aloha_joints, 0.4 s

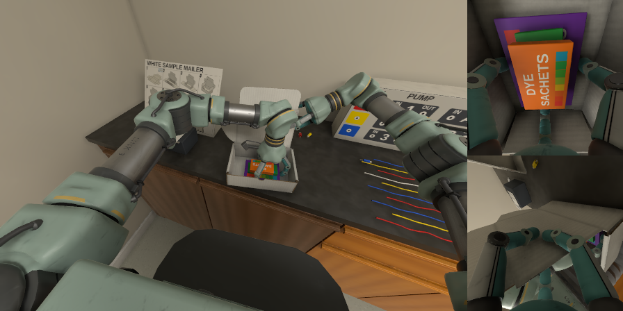R joints 86 25 -78 51 -75 100 -53, 607 -59 155, -19 82 -54, -74 -49 -47, 21, tips 0 -18 145, 5 0 145, -27 16 146. L joints 92 8 -96 87 -119 101 78, 495 -26 17, 0 -1 -100, 86 51 -1, 102, tips 0 60 147, 54 -32 146, -48 -27 146. Torso joints 406. Base. Head 13 46. Camera 106 16 487, 68 15 -72, 22 -98 0
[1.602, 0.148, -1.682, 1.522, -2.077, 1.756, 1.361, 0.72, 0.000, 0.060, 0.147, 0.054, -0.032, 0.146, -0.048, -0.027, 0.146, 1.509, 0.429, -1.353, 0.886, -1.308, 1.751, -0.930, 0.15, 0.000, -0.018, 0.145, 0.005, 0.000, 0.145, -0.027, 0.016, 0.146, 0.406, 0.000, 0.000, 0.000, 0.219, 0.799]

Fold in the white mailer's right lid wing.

[1.594, 0.146, -1.690, 1.526, -2.087, 1.750, 1.369, 0.75, 0.000, 0.060, 0.147, 0.055, -0.032, 0.146, -0.052, -0.030, 0.146, 1.510, 0.428, -1.354, 0.883, -1.308, 1.754, -0.931, 0.08, 0.000, -0.012, 0.143, -0.008, -0.004, 0.139, -0.017, 0.010, 0.142, 0.406, 0.000, 0.000, 0.000, 0.218, 0.799]
